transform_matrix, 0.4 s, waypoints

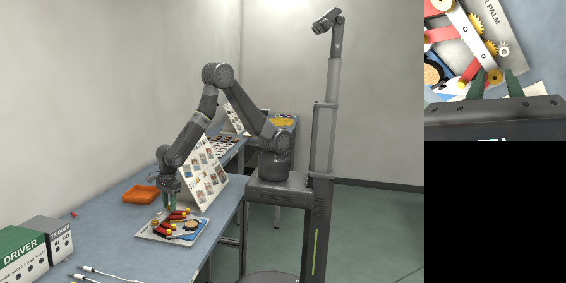R 434 350 61, -1 0 -100, 91 -42 0, 36. Base. Camera -125 1458 644, 31 -92 -24, -95 -32 0
matrix: 0.424 0.905 -0.006 0.434 0.905 -0.424 -0.004 0.350 -0.006 -0.004 -1.000 0.061; gripper: 0.036
base: 0.000 0.000 0.000

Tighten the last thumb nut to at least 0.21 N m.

matrix: 0.425 0.905 -0.006 0.434 0.905 -0.425 -0.005 0.350 -0.007 -0.003 -1.000 0.061; gripper: 0.000
